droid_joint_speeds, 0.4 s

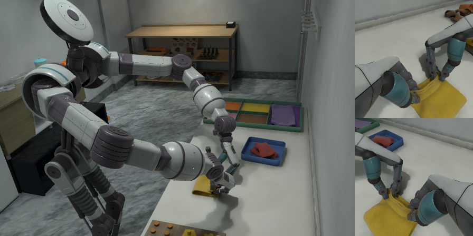R joints 100 40 -118 85 106 -33 33, 708 -117 40, -44 36 -82, 89 24 -38, 0, tips 23 44 155, 31 64 155, 6 60 154. L joints 96 27 -111 77 105 -39 30, 717 -19 40, -50 -28 -82, -84 39 38, 0, tips 22 -43 155, 30 -64 155, 5 -63 155. Torso joints 530. Base. Camera 842 -1307 1024, -21 87 -45, 98 20 -7

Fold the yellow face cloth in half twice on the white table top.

[0.04, 0.01, -0.04, 0.04, 0.01, 0.03, 0.00, 1.00, 0.000, 0.000, 0.000, 0.000, 0.000, 0.000, 0.000, 0.000, 0.000, 0.03, 0.03, -0.02, 0.07, -0.06, 0.05, 0.07, 1.00, 0.000, 0.000, 0.000, 0.000, 0.000, 0.000, 0.000, 0.000, 0.000, 0.002, 0.000, 0.000, 0.000]
